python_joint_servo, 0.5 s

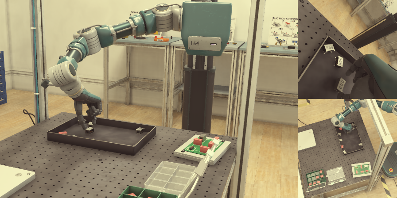R joints 58 58 -70 68 102 -107 -157, 453 -362 781, 6 20 -98, -96 29 0, 26, tips 15 19 124, 15 75 126, 6 43 74, -10 40 66, -21 39 60. Torso joints 648. Base. Camera 1631 69 1205, -95 -17 -26, -19 98 3
arm.servo_j([1.019, 1.005, -1.216, 1.191, 1.785, -1.865, -2.745])
arm.gripper.move(0.026)
arm.move_thumb(0.015, 0.019, 0.124)
arm.move_index(0.015, 0.075, 0.126)
arm.move_middle(0.006, 0.043, 0.074)
arm.move_ring(-0.010, 0.040, 0.066)
arm.move_little(-0.021, 0.039, 0.060)
torso.move(0.648)
base.move(0.000, 0.000, 0.000)

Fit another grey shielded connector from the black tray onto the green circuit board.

arm.servo_j([0.995, 0.985, -1.220, 1.158, 1.769, -1.840, -2.770])
arm.move_little(-0.021, 0.039, 0.059)
